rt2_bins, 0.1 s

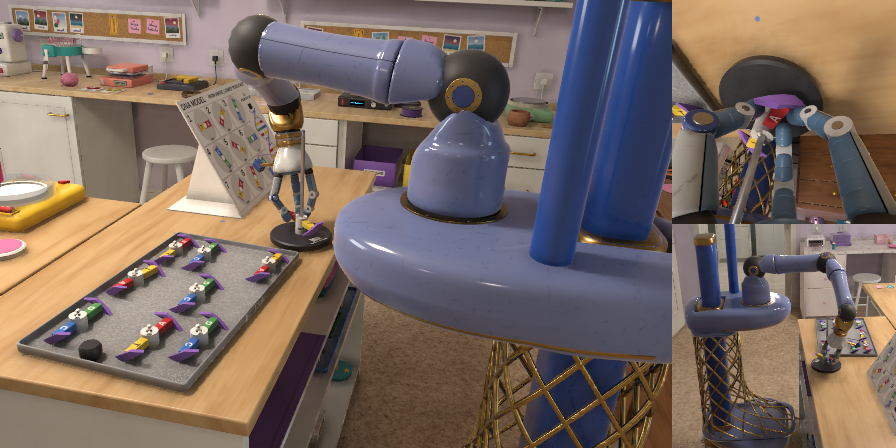R 381 -316 812, -21 20 -96, -70 -72 0, 20, tips 0 -30 147, 10 6 147, -10 6 147. Base. Camera 83 822 1270, 17 -91 -38, -98 -20 4

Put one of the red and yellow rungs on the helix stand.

0 128 128 128 128 128 128 233 128 130 128 126 126 128 130 127 128 128 128 128
